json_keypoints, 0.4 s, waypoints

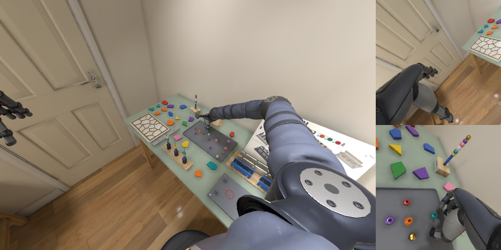R 622 -497 25, 0 0 -100, 91 -42 0, 15, tips 18 26 107, 17 68 108, 6 44 74, -10 41 66, -22 39 59. L 548 216 439, 0 0 -100, -100 0 0, 96, tips 15 12 123, 21 -106 124, 4 -106 125, -13 -107 122, -28 -104 102. Base. Head -31 44. Camera 121 -43 664, 62 -37 -69, -51 -86 0
{"right": {"points": [622.1, -496.8, 145.4, 605.6, -489.6, 25.4, 637.5, -504.6, 25.3], "thumb": [17.6, 25.7, 106.5], "index": [17.1, 68.1, 107.5], "middle": [6.3, 43.9, 74.4], "ring": [-9.5, 40.6, 66.0], "little": [-21.5, 39.1, 59.3]}, "left": {"points": [548.5, 216.3, 559.0, 490.4, 216.2, 439.1, 606.4, 216.3, 439.0], "thumb": [15.1, 12.0, 123.1], "index": [21.1, -105.7, 124.2], "middle": [4.0, -106.2, 125.3], "ring": [-12.6, -106.9, 121.5], "little": [-28.1, -104.4, 102.2]}, "base": [0.0, 0.0, 0.000], "head": [-0.538, 0.759]}

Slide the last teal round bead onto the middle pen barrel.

{"right": {"points": [623.6, -496.7, 124.0, 607.0, -489.5, 4.1, 638.8, -504.5, 4.0], "thumb": [18.0, 26.1, 106.5], "index": [17.2, 68.2, 107.3], "middle": [6.3, 43.1, 73.7], "ring": [-9.6, 40.6, 65.0], "little": [-21.2, 38.5, 58.5]}, "left": {"points": [548.7, 216.7, 559.2, 490.6, 216.6, 439.3, 606.6, 216.7, 439.2]}, "head": [-0.535, 0.760]}
